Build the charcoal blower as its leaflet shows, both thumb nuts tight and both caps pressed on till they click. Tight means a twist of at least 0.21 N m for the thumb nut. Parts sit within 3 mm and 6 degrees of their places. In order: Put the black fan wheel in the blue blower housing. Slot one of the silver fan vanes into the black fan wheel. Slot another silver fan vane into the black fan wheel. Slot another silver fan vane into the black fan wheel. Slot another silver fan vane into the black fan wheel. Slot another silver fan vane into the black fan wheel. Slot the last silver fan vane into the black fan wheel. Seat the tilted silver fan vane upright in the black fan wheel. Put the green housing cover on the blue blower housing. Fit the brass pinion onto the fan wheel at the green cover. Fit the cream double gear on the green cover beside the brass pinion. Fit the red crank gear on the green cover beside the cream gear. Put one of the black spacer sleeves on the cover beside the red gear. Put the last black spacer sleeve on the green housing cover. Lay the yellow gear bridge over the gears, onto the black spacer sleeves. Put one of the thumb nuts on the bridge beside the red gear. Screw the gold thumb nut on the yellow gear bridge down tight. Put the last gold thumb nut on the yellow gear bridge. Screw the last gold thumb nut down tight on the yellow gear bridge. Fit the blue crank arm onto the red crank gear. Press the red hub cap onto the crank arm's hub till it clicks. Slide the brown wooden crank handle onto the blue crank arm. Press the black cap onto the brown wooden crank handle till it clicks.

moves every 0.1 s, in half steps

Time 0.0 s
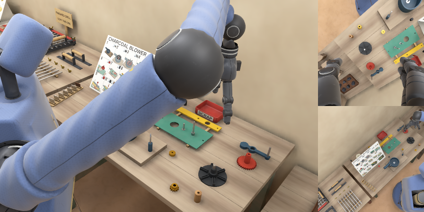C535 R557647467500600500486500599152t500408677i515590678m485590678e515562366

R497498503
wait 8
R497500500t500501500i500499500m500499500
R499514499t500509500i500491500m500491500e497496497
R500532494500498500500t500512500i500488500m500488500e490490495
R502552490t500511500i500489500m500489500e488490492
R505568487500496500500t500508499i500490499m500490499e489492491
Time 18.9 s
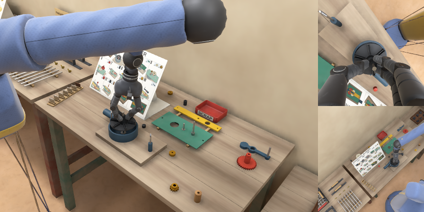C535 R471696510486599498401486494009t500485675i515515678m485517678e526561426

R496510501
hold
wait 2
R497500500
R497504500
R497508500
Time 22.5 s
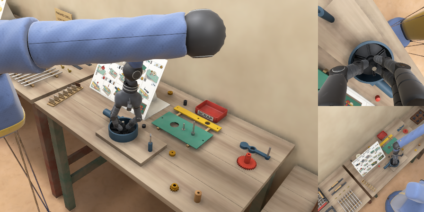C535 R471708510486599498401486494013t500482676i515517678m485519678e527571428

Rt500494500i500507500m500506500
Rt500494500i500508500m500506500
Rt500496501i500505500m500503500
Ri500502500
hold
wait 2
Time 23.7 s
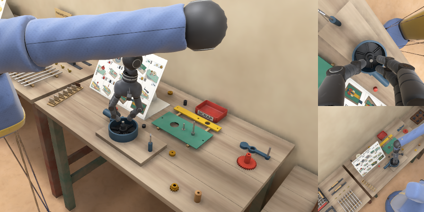C535 R471694511486599499401486494026t500475677i515524678m485524678e526565424

R475426526499498499500e489450521
R460442542500498494500e491458552
R448456556500498492500e489466577
R442464567500498492500e486468597
R435472568500496492500e480474605
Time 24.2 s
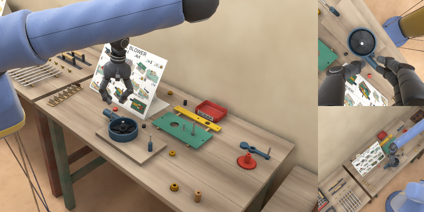C535 R461683522491600499401491493026t500475677i515524678m485524678e523553441

R435468571500496492500e477472608
R436470566500498492500e473474604
R443472563502498493500e472476591
R451478553502498493500e473482574
R461480541e478486553
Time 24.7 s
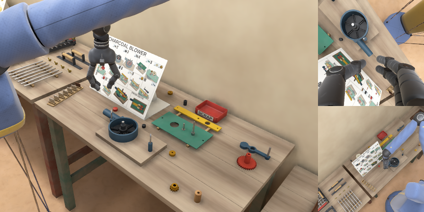C535 R445675540499600499401499490026t500475677i515524678m485524678e515545468

R472486528502500496500
R487490515
hold
R497498500
hold
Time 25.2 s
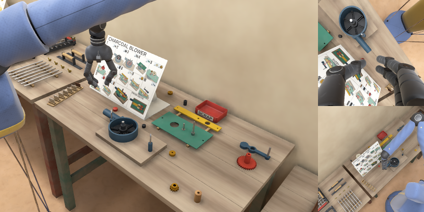C535 R443674542500600500400500490026t500475677i515524678m485524678e512543474

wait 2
Rt500496501i500503501m500503501
Rt500480506i500519505m500519505
Rt500456506i500543505m500536505
Rt500446501i500552501m500555500
Rt500452494i500548495m500549495
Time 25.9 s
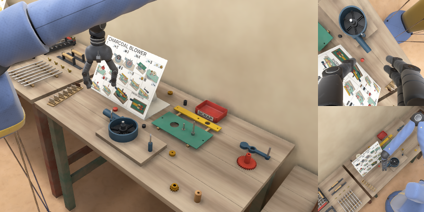C535 R443674542500600500401500490101t500436684i515561684m485558684e512543474

Rt500473493
Rt500487495m500514496
hold
hold
R494498503500498500500t500501500i500499500m500499500
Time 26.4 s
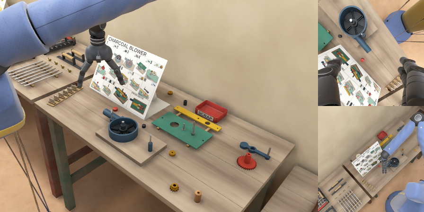C535 R443674542500600500400500490152t500408676i515590678m485590678e512543474

R480502508500492500500t500510500i500491500m500491500
R460506512500486500500t500513500i500488500m500488500
R434512522500478500500t500512500i500489500m500489500
R417516530500472500500t500509500i500490500m500489500e467510582
R406520534500468500500t500507500i500489500m500489500e456510594
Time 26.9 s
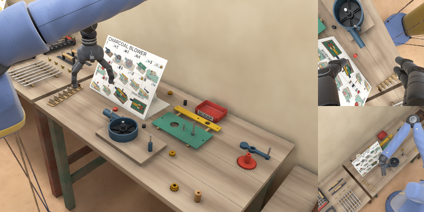C535 R431677547500600500403500475130t500423677i515576679m485576678e507545487

R401520537500466500500t500506500i500490500m500489500e450514597
R401520537500466500500t500506500i500490500m500489500e448520594
R402520535500466500500t500507500i500489500m500489500e445520591
R403520537501464501500t500507500i500489500m500489500e439518588
R402520538501464501500t500508500i500489500m500489500
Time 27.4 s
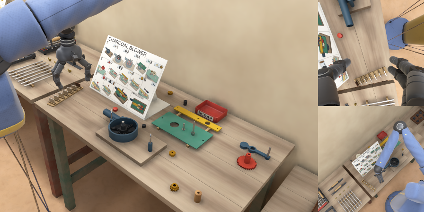C535 R406683556500600500416500446103t500433677i515559679m485558678e491548513

R402520538501466501500t500508500i500489500m500489500
R402520538500466500500t500509500i500489500m500488500
R411522536500464500500t500509500i500489500m500488500
R422528530501466501500t500509500i500488500m500488500e439520558
R437542520501474501500t500509500i500488500m500488500e450530549
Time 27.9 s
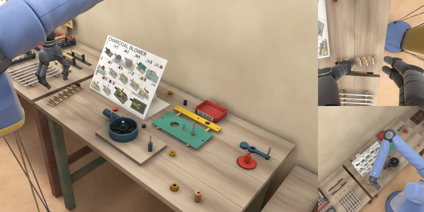C535 R384688565500600499435500424077t500445677i515545679m485543678e472553534

R451552512503482500500t500511500i500487500m500488500
R469550507503486500500t500512500i500487500m500487500
R484538504501490501500t500512500i500487500m500487500
R493518501t500512500i500488500m500489500
R497504497t500512500i500493500m500494500
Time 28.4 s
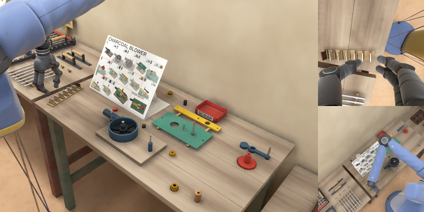C535 R375700568500600500447500415038t500463677i515524679m485523679e465561541

Rt500513499i500496499m500496499
Ri500498499
Rt500503499i500496499m500496499
Rt500503500i500499500m500499500
Rt500503501i500501501m500501501
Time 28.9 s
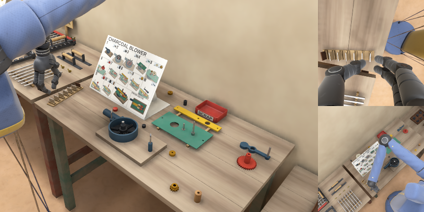C535 R375700568500600500447500415021t500475676i515518678m485518678e465561541

R497500500t500492505i500513504m500513504
Rt500467508i500532507m500529506
Rt500448504i500548505m500554503
Rt500446497i500555497m500556498
Rt500462493i500534496m500536496
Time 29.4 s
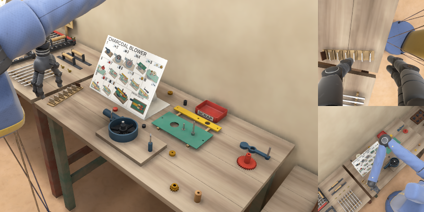C535 R375700568500600500447500415097t500437684i515556685m485558685e465562541

Rt500480494i500525494m500522495
Ri500513496m500511497
Rt500496498i500508497
Rt500504499i500498498m500497498
R497502500t500511499i500489499m500489499
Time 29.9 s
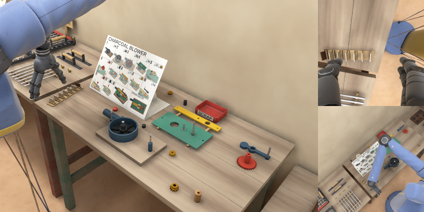C535 R375700568500600500447500415152t500409677i515590678m485590679e465562541

R499506501500498500500t500512500i500489500
R499510501t500511500i500489500m500489500
R500512500500498500500t500508500i500488500m500489500
R499514499t500506500i500489500m500488500
R497514500501498499500t500505500i500489500m500489500
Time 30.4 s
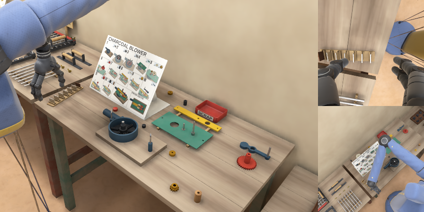C535 R375703568499600500448500415121t500426677i515569678m485570678e465564542

R497512500t500506500i500488500m500489500
R497510500500498500500t500507500i500488500m500488500
R499508501t500508500i500488500m500489500
R500506500500498500500t500509500i500488500m500488500
R499502499t500509499i500488496m500488496
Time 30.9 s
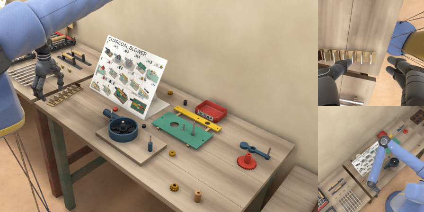C535 R375706568500600500449500414094t500436677i515552678m485553678e465566543

Rt500509500i500488491m500488492
Rt500509500i500487485m500488486
Rt500509500i500488486m500488486
Rt500511494i500490491m500489490
Rt500512489i500490496m500490495
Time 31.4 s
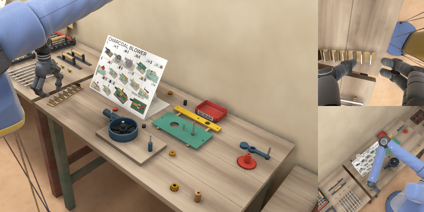C535 R375706568500600500450500414059t500451676i515532661m485533662e465566543

Rt500512485i500491499m500491498
Rt500513487i500487499m500487499
Rt500510492i500493500m500489500
Rt500507497i500495500m500495500
Rt500505499i500497500m500497500
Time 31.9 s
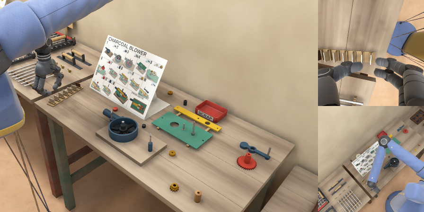C535 R375706568500600500450500414027t500469659i515520660m485518660e465566543

Rt500505500i500497500
Rt500508500
hold
Rt500506500
Rt500505500
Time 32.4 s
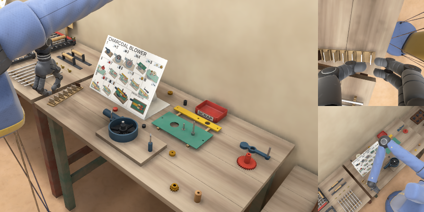C535 R375706568500600500450500414016t500478659i515517660m485517660e465566543

Rt500501499i500499499m500499499
R499500499t500503497i500496498m500496498
Rt500501499i500499499m500499499
Rt500504499i500497499m500498499
Rt500505499i500497499m500497499
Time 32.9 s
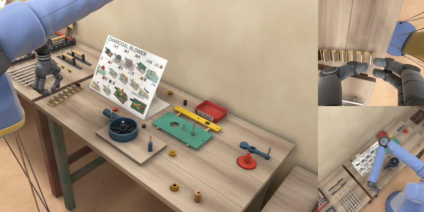C535 R375707568500600500450500414010t500482657i515515659m485515659e465566543

Rt500500501i500502501m500502501
Rt500495506i500507505m500506505
Rt500478517i500524517m500523517
Rt500455522i500549522m500549522
Rt500440515i500564514m500564514
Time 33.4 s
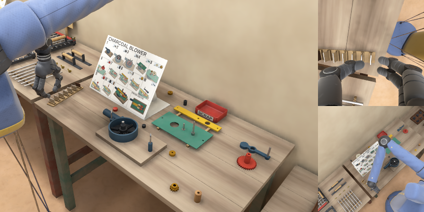C535 R375707568500600500450500414034t500472669i515528670m485528670e465566543

Rt500447504i500548504m500548504
Rt500468497
Rt500485496i500513497m500513497
hold
Rt500499499i500503498m500504498
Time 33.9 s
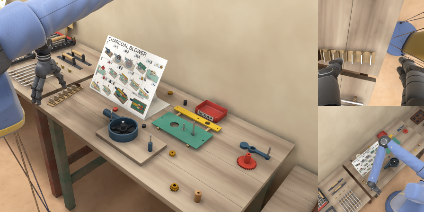C535 R375707568500600500450500414152t500409677i515589679m485589679e465566543

Rt500508499i500491499m500491499
Rt500512500i500489500m500488500
Rt500512500i500489500m500488500
Rt500509500i500489500m500489500
Rt500507500i500489500m500489500
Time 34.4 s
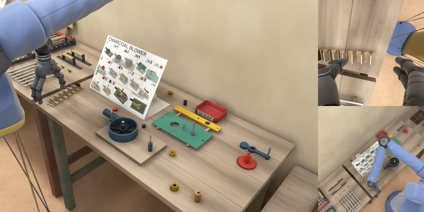C535 R375707568500600500450500414129t500423677i515575679m485575678e465566543

Rt500505500i500489500m500489500
Rt500506500i500489500m500489500
Rt500507500i500489500m500489500
Rt500508500i500489500m500488500
Rt500508500i500489500m500488500
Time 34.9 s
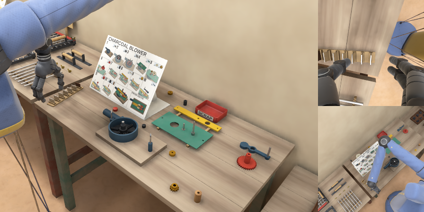C535 R375707568500600500450500414102t500433677i515558678m485557678e465566543

Rt500509500i500489500m500488500
Rt500509500i500489500m500488500
Rt500509500i500488500m500488500
Rt500509500i500488500m500488500
Rt500509500i500488500m500488500
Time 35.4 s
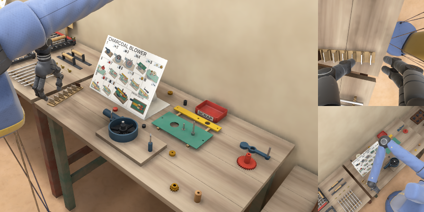C535 R375707568500600500450500414075t500445677i515543679m485541678e465566543

Rt500511500i500487500m500488500
Rt500512500i500487500m500487500
Rt500512500i500487500m500487500
Rt500513500i500487500m500487500
Rt500513500i500488500m500494500
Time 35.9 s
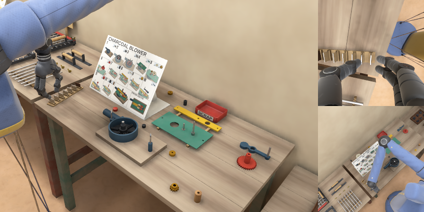C535 R375707568500600500450500414036t500463677i515523679m485521678e465566543

Rt500513499i500493499m500494499
Rt500513499i500496499
Rm500499500
Rt500506498i500493498m500494498
Rt500502500i500499500m500498500
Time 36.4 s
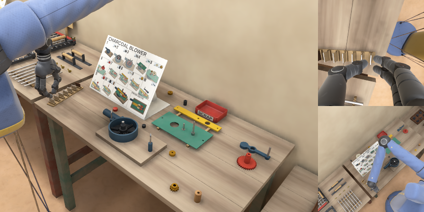C535 R375707568500600500450500414014t500480676i515515678m485516678e465566543

Rt500503501
Rm500501501
Rt500501500i500499500m500499500
Rt500510495i500492497m500491497
Rt500501500i500501500m500501500
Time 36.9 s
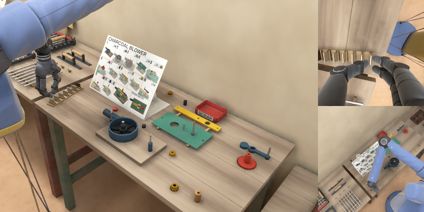C535 R375707568500600500450500414005t500484676i515512677m485512677e465566543

R499500499m500502501
R499502499i500505502
R497502500
R497502500
R497502500
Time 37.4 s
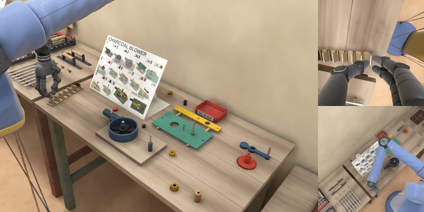C535 R375707568500600500450500414008t500484677i515514678m485514678e465567543

R497502500
R497502500
R499502499
R499502499
hold
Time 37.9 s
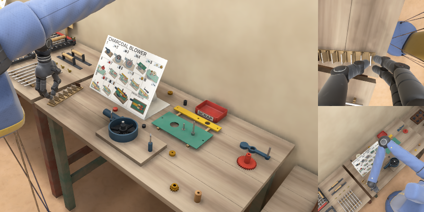C535 R375708568500600500450500414008t500484677i515515678m485514678e465568543

hold
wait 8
R497500500
R499504501
R500508500
R500510500
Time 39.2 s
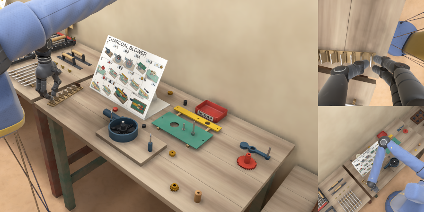C535 R375710568500600500450500414008t500484677i515515678m485514678e465569543

R499510499
R499510499
R499510499
R497510500
R497510500
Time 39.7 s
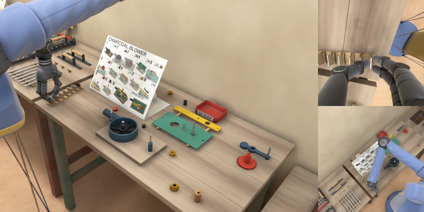C535 R375713568500600500450500414008t500484677i515515678m485514678e465571544

R499510499e499504501
R499508499
hold
hold
hold
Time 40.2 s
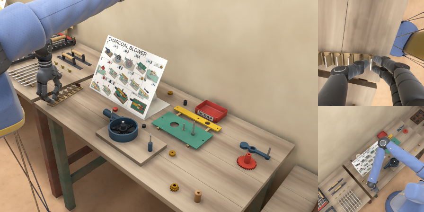C535 R375714568500600500450500414008t500484677i515515678m485514678e464572544

Rt500505500i500495500m500495500
hold
Rt500505500i500495500m500495500
Rt500501500i500498500m500498500
Rt500503499i500498499m500498499
R497500500t500506497i500495498m500495498
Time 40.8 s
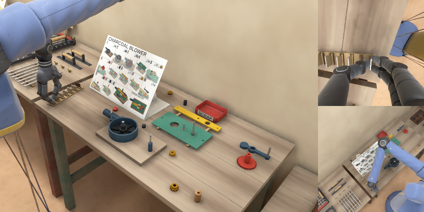C535 R375714568500600500450500414001t500487677i515511679m485510679e464572544

Rt500508496i500494497m500494497
hold
Rt500508497i500494498m500494498
Ri500494498m500494498
hold
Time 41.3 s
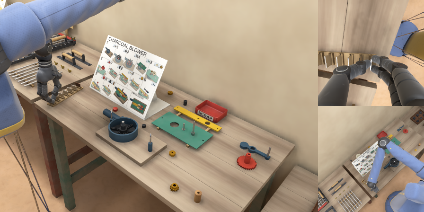C535 R375715568500600500450500414000t500489676i515510678m485510678e464572544

R499494499
R499478499
R499460499
R499438499
R503426494
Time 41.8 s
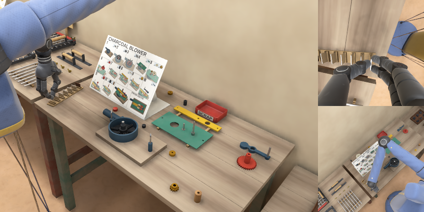C535 R375707568500600501450500414000t500489676i515510678m485510678e465567543

R518428487499498499500
R536442478e536450462
R555460469500496500500e552460450
R568472462500494500500e564470439
R574478454499494501500e568476432
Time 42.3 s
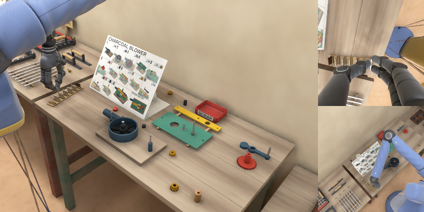C535 R387694562500600501452501412000t500489676i515510678m485510678e475554532

R576482452497494500500
R578482455499494499500
R578484455499494499500
R578482455499494499500
R578484455500494500500e559480413
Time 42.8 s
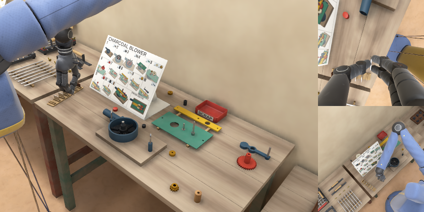C535 R408689550500600500457500410000t500489676i515510678m485510678e493549512

R577484454500492500500
R576482455499492499500
R576480455499494499500
R576480455499494499500e548484399
R576484452499494499500e544486397
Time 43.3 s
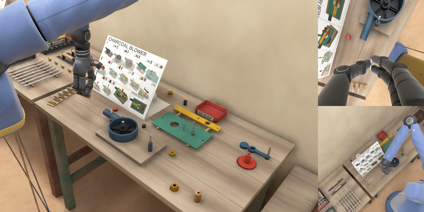C535 R427685539500600501462501407000t500489676i515510678m485510678e507544487

R579488453499494499500e541488397
R577490454499494499500e536492403
R579496453499492496500
R576500452497492494500
R574502451496492493500
